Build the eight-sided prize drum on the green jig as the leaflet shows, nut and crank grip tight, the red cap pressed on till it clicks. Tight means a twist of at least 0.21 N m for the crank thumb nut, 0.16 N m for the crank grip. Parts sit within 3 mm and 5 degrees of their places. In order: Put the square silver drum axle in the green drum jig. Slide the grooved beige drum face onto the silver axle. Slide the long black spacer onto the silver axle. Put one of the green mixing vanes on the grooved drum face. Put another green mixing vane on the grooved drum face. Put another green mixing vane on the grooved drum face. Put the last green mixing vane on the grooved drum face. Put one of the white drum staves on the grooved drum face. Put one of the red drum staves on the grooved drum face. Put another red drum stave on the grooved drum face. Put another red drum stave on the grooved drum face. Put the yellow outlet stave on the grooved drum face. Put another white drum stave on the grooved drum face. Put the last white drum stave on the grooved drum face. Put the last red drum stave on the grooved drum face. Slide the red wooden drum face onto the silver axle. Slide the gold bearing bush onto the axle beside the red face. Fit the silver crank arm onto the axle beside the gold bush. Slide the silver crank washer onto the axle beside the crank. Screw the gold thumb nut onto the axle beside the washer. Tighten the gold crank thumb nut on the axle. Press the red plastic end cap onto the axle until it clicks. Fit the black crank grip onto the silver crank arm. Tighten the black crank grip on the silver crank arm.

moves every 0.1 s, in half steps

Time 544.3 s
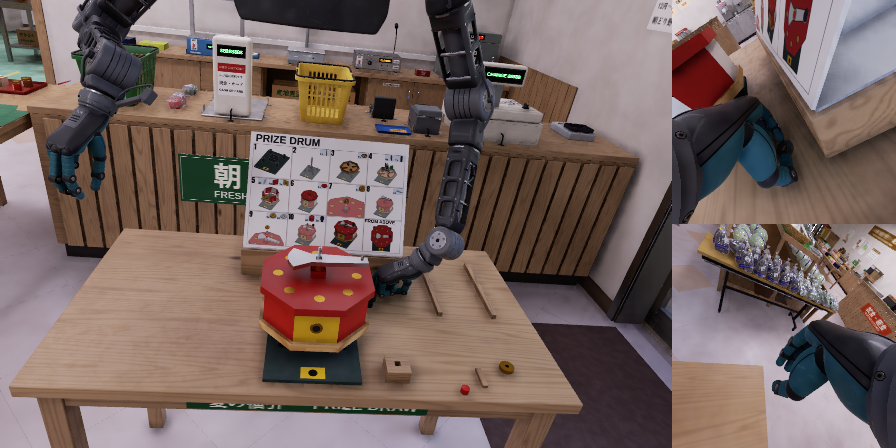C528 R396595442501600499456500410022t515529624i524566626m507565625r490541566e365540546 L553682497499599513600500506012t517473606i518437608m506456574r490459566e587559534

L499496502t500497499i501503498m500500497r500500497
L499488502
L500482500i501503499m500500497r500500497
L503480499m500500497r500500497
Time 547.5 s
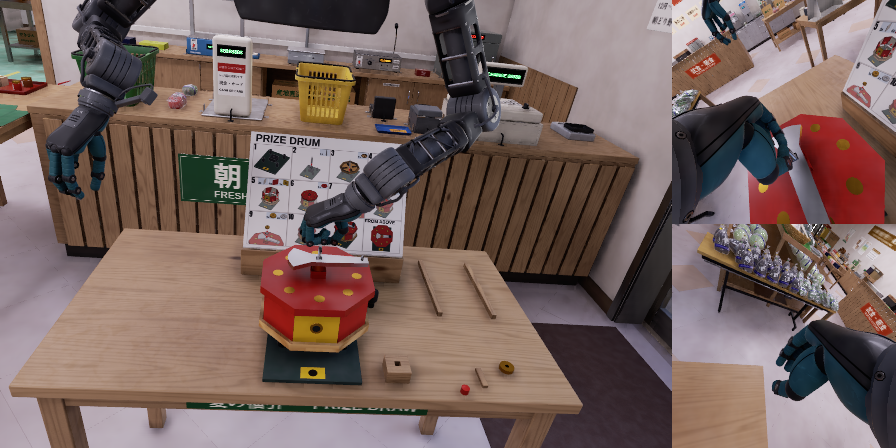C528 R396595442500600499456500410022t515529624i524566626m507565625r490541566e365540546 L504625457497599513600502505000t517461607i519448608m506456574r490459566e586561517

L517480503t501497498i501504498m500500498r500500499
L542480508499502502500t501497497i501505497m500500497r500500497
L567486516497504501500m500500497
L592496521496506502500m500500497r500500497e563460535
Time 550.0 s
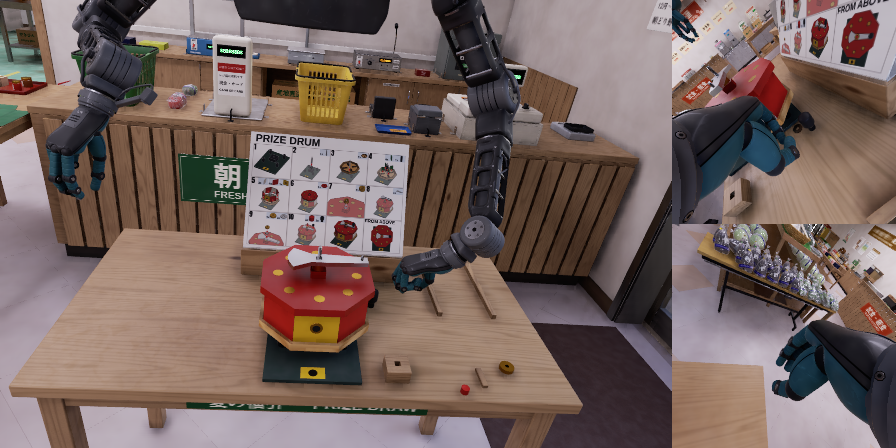C528 R396595442501600499456500410022t515529624i524566626m507565625r490541566e365540546 L559659469490600501599510488000t538449607i517429620m506458585r490462568e598553526

Lt524455473i508433482m499392521r493406541
Lt502460471i509464481m500408489r494402507
Lt491474481
Lt492489492i502498499m500490491
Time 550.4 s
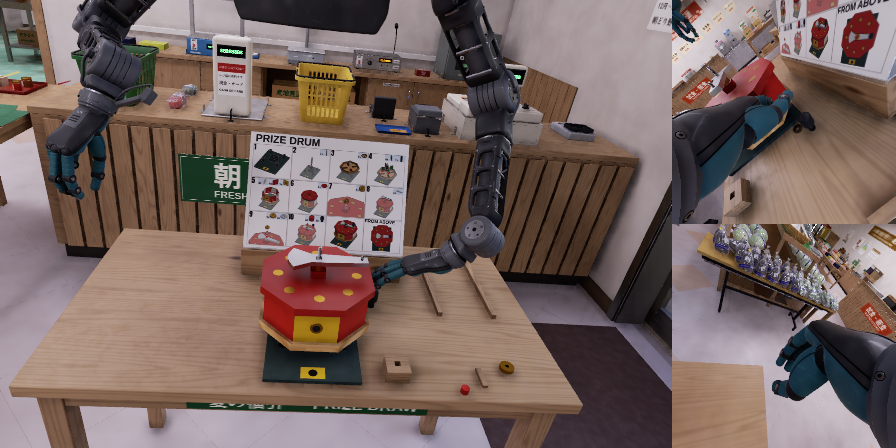C528 R396595442500600499456500410022t515529624i524566626m507565625r490541566e365540546 L559659469490600501599510488029t560400576i526361602m504351606r483363606e598553526

Lt497502504i502507507m500517512r500505504
Lt495512513i502517514m500575518r503554518
Lt487518517i502522515m501605482r506596492
Lt479519514i502515509m501583445r506588452
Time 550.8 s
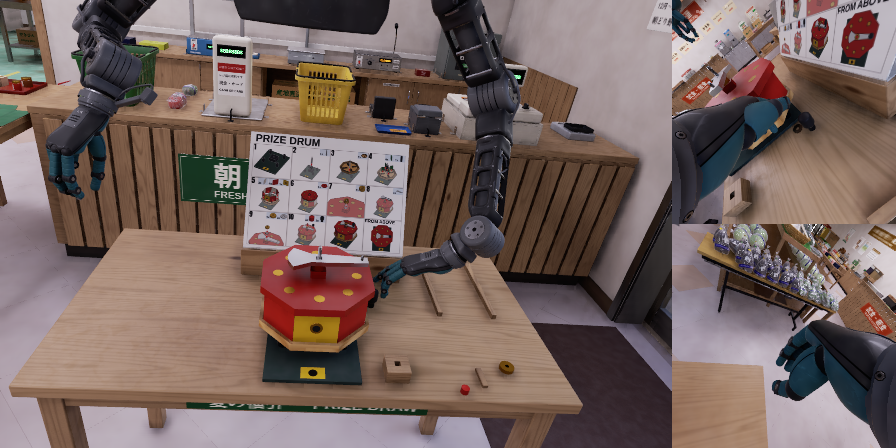C528 R396595442500600499456500410022t515529624i524566626m507565625r490541566e365540546 L559659469490600501599510488003t554404584i528372612m504401626r485395620e598553526

Lt482513507i501511506m501536446r504546443
Lt489507503i500508504
Lm500500493
Lt499502501m500499495r500499494
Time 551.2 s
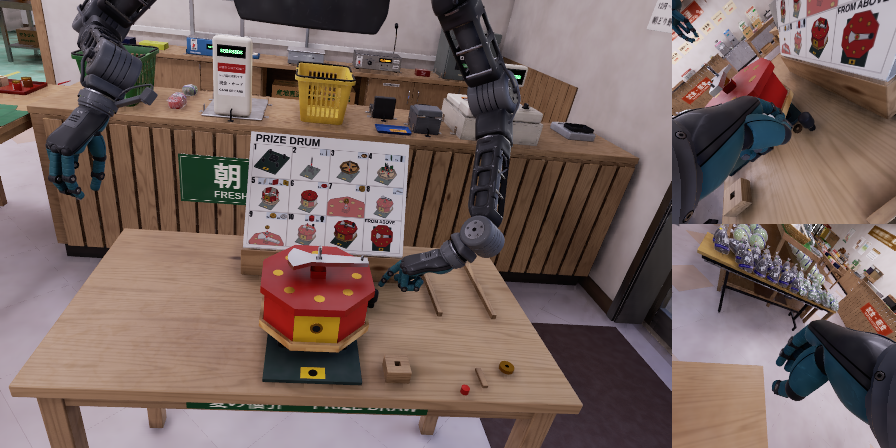C528 R396595442500600499456500410022t515529624i524566626m507565625r490541566e365540546 L559659469490600501599510488000t533420594i529389621m505461568r490464563e598553526

L498508499t500502500i500501500
L492518498500502500500
L481532496499504502500r500499499
L475542495499506502500
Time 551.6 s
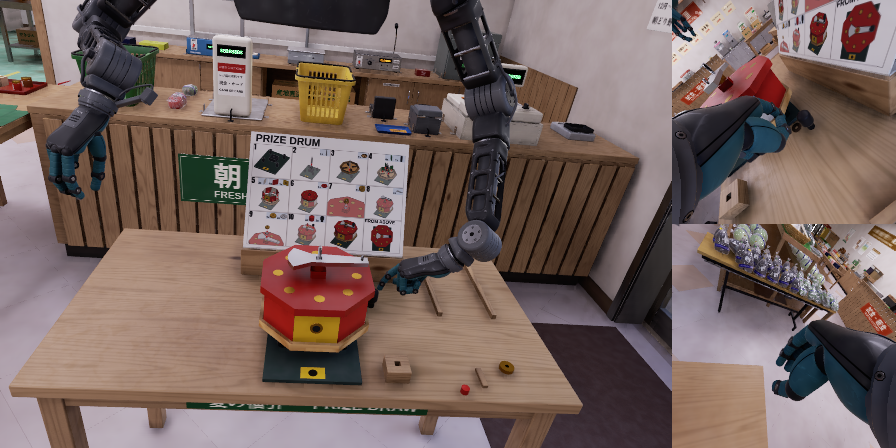C528 R396596442500600499456500410022t515529624i524566626m507565625r490541566e365540546 L557662469490599501599510486000t533422595i529390621m505460564r490463559e595555525

L476546497500506500500
L482542499
L488538500
L490536501
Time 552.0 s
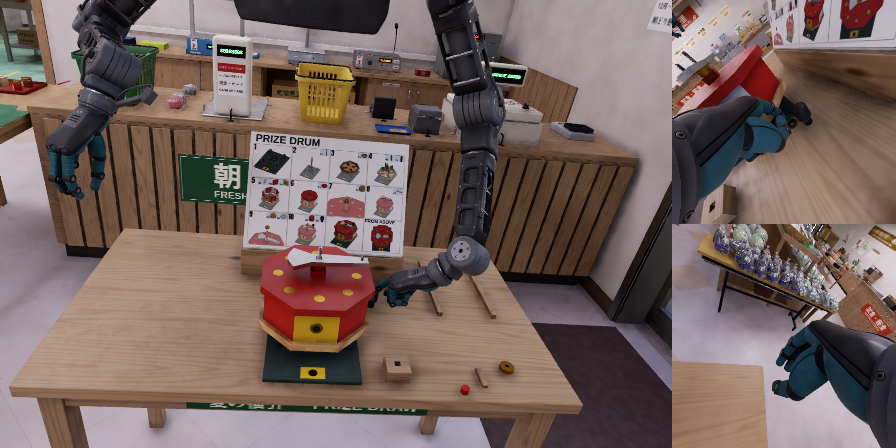C528 R396595442500600499456500410022t515529624i524566626m507565625r490541566e365540546 L553671468490599501598510484000t533422595i529390621m505460564r490462559e588560519

L490536501
L493534500
L495528501
L496518500
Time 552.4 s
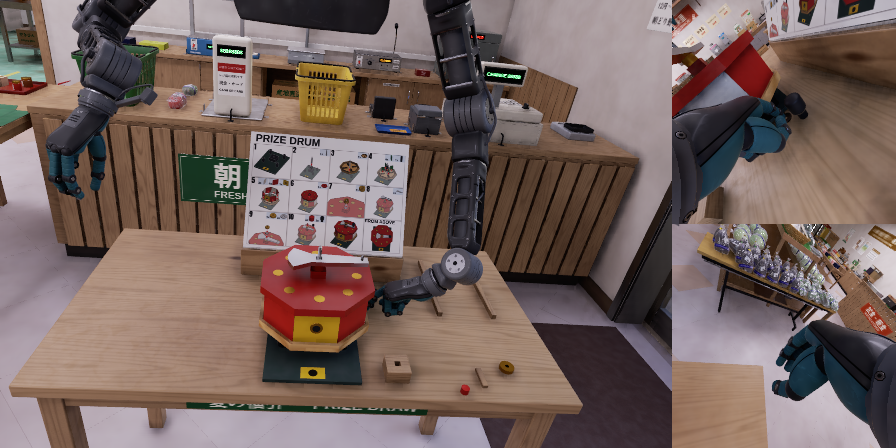C528 R396595442500600499456500410022t515529624i524566626m507565625r490541566e365540546 L552678468490599501598510484000t533422595i529390621m505460564r490462559e582563515

L496512500
L498508499
L499506502
hold
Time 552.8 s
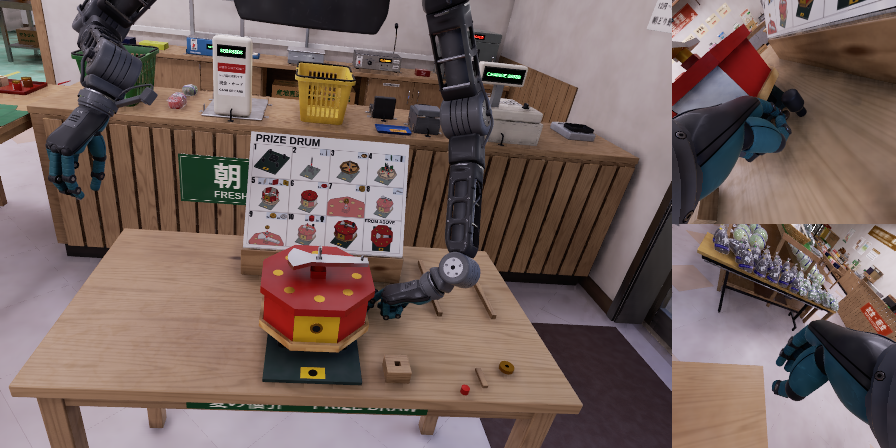C528 R396595442500600499456500410022t515529624i524566626m507565625r490541566e365540546 L551680468490599501598510484000t533422595i529390621m505460564r490462559e581564513

hold
hold
L497502501
L496504502
hold
